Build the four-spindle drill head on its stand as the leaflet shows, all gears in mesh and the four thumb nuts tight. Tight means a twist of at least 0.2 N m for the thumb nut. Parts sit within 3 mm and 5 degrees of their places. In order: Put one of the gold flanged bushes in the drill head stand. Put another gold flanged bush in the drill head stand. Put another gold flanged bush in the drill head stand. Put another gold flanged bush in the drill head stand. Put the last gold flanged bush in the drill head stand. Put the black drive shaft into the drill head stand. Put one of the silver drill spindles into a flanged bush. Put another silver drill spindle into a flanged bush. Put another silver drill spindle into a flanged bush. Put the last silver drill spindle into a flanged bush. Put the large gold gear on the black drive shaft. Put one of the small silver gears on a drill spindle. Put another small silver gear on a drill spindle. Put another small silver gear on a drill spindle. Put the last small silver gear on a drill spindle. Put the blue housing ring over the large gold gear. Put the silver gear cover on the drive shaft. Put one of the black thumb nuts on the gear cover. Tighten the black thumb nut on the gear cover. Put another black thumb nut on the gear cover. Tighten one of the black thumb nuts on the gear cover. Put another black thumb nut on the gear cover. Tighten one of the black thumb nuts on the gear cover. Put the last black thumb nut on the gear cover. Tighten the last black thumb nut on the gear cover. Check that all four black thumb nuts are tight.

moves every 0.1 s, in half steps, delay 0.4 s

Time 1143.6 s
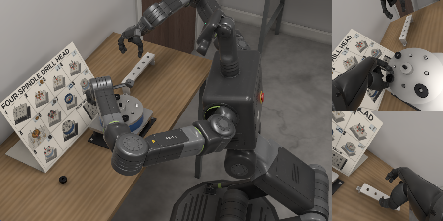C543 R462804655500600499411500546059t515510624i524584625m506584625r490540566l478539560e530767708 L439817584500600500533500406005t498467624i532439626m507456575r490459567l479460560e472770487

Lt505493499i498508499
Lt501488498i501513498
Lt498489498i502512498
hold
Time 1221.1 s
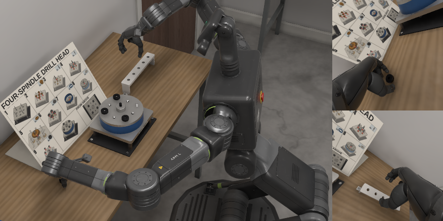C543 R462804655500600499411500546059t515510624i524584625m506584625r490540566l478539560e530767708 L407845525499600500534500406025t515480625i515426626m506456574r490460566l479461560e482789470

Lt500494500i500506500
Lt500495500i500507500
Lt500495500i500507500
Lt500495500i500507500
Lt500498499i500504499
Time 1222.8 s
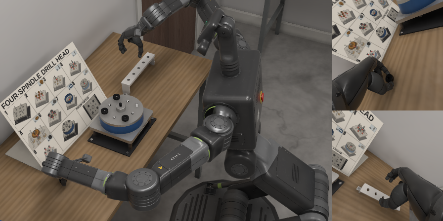C543 R462804655500600499411500546059t515510624i524584625m506584625r490540566l478539560e530767708 L407845525499600500534500406012t515473624i515436625m507456568r490460560l479461554e482789470

Lm500499498r500499499l500499499
hold
L501488502
L501478502t502489498r499499499
L504462502
L510448505
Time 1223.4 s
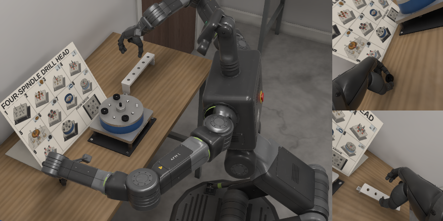C543 R462804655500600499411500546059t515510624i524584625m506584625r490540566l478539560e530767708 L407845525499600500534500406012t515473624i515436625m507456564r490459557l479459552e482789470

L520440517e505476496
L529438528500502500500e509472495
L539438533
L540436534
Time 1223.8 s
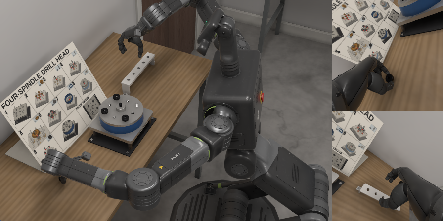C543 R462804655500600499411500546059t515510624i524584625m506584625r490540566l478539560e530767708 L407842525499600500534501406012t515473625i515436625m507455563r490458556l478459551e483788470

L541440536
L542442540
L548452543
L552462548
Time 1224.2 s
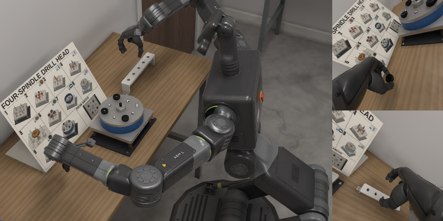C543 R462803655499600499411500546059t515510624i524584625m506584625r490540566l478539560e530767708 L412829530499600500533501406012t515473625i515436625m507455563r490458556l478459551e485783468

L556472549
L559478550e506484498
L560480548
L560480548
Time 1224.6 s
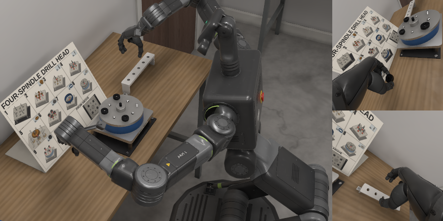C543 R462804655500600499411500546059t515510624i524584625m506584625r490540566l478539560e530767708 L421818538499600500533500406012t515473625i515436625m507455563r490458556l478459551e487780467

L562482550
L559478550
L559478550
L557478548e493476514
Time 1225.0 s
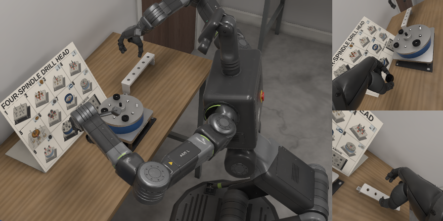C543 R462803655499600499411500546059t515510624i524584625m506584625r490540566l478539560e530766708 L432813548499600500533500406012t515472625i515436625m507455563r490458556l478459551e488777466

L557480551e492472515
L557482554
L555484558
L554492559
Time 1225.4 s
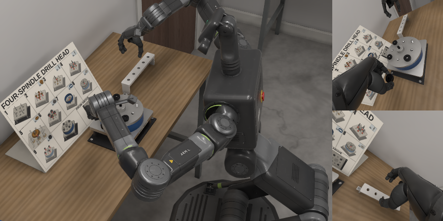C543 R462804655500600499411500546059t515510624i524584625m506584625r490540566l478539560e530766708 L445809558499600500533500406012t515472625i515436625m507455563r490458556l478459551e487774468

L549496560
L545500561e474466546
L541504565e472464553
L538508568e470468560
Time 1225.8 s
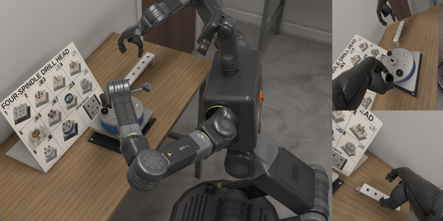C543 R462804655499600499411500546059t515510624i524584625m506584625r490540566l478539560e530767708 L456806570499600500533500406012t515472625i515436625m507455563r490458556l478459551e485769472

L525516560e472480556
L515520548e477488547
L508522528
L505520509
